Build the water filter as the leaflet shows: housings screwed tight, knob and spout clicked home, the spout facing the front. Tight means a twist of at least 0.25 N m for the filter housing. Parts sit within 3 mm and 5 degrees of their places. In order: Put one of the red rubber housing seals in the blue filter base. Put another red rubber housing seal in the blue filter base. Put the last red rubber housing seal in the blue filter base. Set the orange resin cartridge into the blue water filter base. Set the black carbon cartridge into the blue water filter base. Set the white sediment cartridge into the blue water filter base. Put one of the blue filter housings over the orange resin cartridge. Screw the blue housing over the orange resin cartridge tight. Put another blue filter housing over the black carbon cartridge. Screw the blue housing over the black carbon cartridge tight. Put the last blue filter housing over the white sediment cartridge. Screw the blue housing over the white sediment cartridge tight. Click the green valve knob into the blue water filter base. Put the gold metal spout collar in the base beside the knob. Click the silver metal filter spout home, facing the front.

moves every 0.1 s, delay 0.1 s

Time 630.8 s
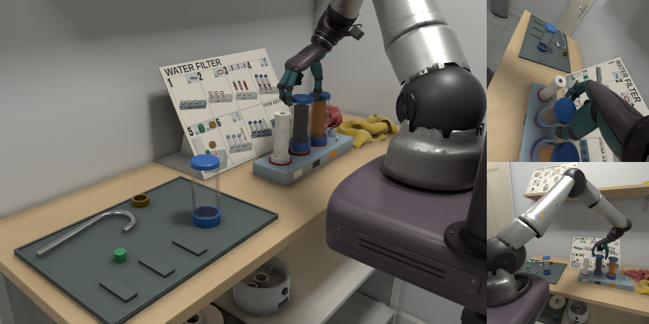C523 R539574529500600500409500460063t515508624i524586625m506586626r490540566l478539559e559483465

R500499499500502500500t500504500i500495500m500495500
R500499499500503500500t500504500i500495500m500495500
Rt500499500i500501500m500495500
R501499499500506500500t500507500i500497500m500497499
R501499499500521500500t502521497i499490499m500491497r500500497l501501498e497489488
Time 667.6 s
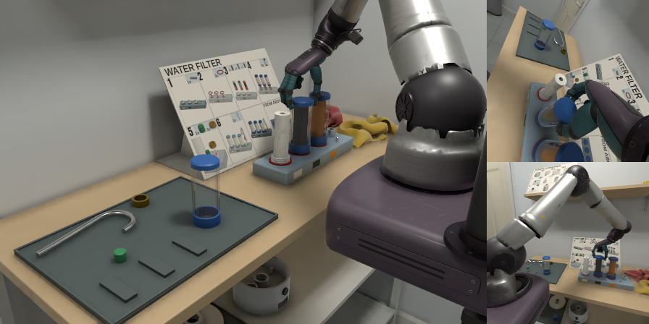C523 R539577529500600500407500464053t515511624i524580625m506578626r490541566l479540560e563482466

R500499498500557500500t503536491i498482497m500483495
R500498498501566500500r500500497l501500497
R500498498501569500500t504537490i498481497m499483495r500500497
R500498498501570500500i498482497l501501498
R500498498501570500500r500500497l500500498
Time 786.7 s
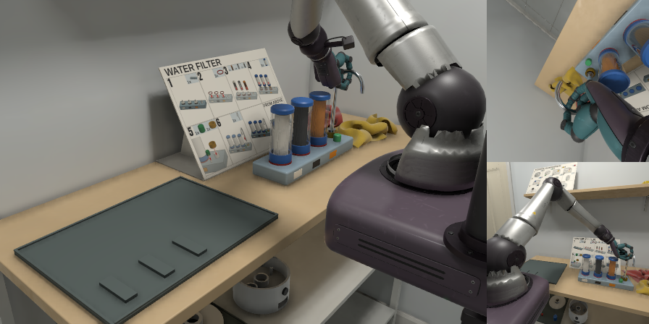C523 R575563557569507572499600491000t517535606i519554609m506545562r490543556l478542551e532482452

R499500497500505500500
R499500498
R500500498500502500500
hold
hold
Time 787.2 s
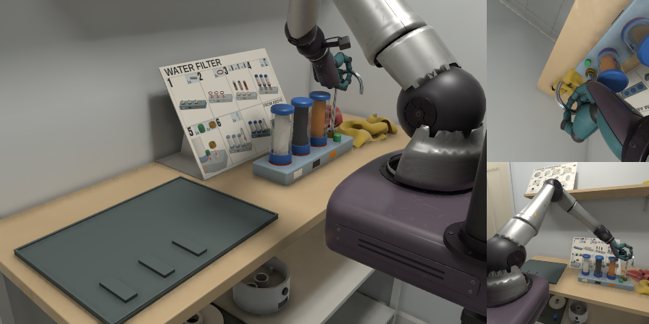C523 R575563556572507569498600491000t517535606i519554609m506545562r490543556l478542551e531483452

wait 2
R501500500
R501501500
R501502500
R501502499
R501502499
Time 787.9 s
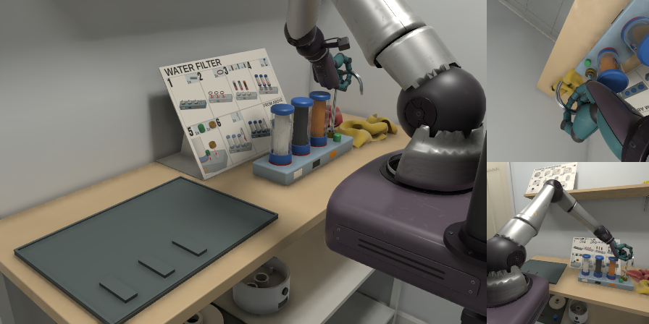C523 R575563556573507568498600491000t517535606i519554609m506545562r490543556l478542551e531484453

R501502499
R501502499
R501503499
hold
R500504499
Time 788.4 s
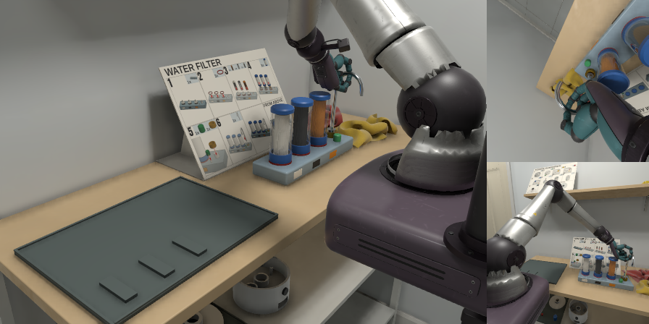C523 R575564556573507568498600491000t517534606i519554609m506545562r490543556l478542551e531484453

R500504499
R501500500t503517489i504482486
R502499500
hold
hold
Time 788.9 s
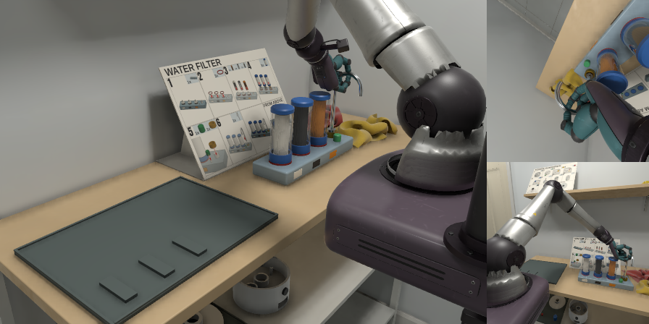C523 R574564556573507568498600491000t517535606i519554608m506545562r490543556l478542551e531484453

R502500500
hold
Rt502512494i503486491
Rt501504498i501495498
R503499500t500499500i500501500
Rt500496500i500503500
R502498499t499494500i499506499m500500501
R496496495t499486500i498517498m500499505r500499502l500500503
R489493487t499490501i498514499m500498507r500498506l501498505
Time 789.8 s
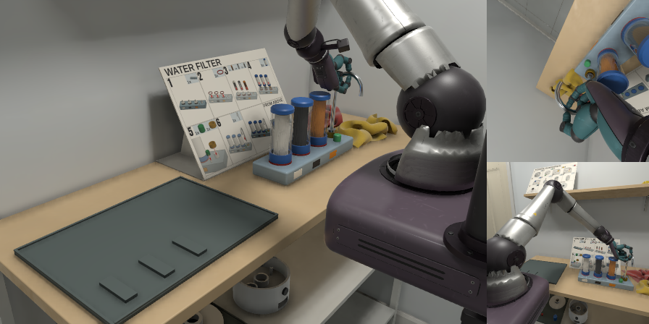C523 R575564556573507568498600491006t517530606i519558609m506545563r490543556l478542551e531484453

R483488478t500497500i499508499m500498508r500498504l501497506
R482482471i500501500m500500506r500498506
R486474468i500499500m500501504r500499505l500500502
R492467466l500500502
R497463466m500500501r500500502
